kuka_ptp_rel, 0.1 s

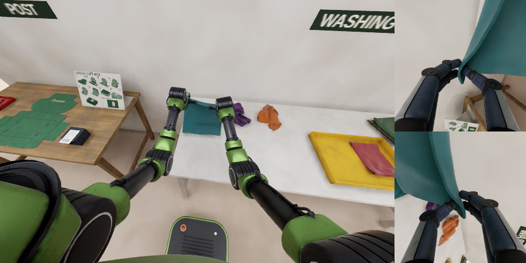R joints -17 37 72 -9 -85 19, 825 -59 248, 91 -6 -41, 41 -3 91, 0, tips 0 -8 146, 12 6 148, -12 8 148. L joints -3 36 78 0 -88 1, 838 181 274, 91 -4 -41, -41 1 -91, 0, tips 0 10 146, 12 -6 148, -12 -8 148. Torso joints 642. Base. Head 8 52. Camera 111 11 861, 61 9 -79, 14 -99 0

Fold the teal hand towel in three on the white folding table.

R: PTP_REL {A1 -0.29, A2 -0.55, A3 1.53, A4 -0.63, A5 -0.65, A6 -0.02}
L: PTP_REL {A1 0.04, A2 -0.42, A3 1.15, A4 0.02, A5 -0.73, A6 -0.04}
